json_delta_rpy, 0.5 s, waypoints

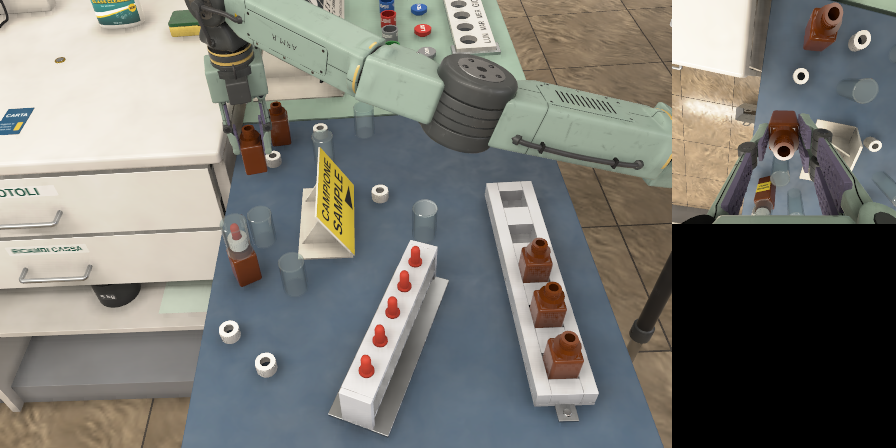R 877 -157 111, 0 0 -100, -98 -18 0, 35. Base. Camera 697 639 715, 5 -70 -71, -100 1 -8

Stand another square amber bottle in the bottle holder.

{"arm": {"position": {"x": -90.0, "y": 0.6, "z": 60.0}, "rotation": {"roll": 0.1, "pitch": 0.0, "yaw": 0.1}, "grip": 0.22}, "base": {"forward": -0.3, "left": 0.2, "turn_left": 0.0}}
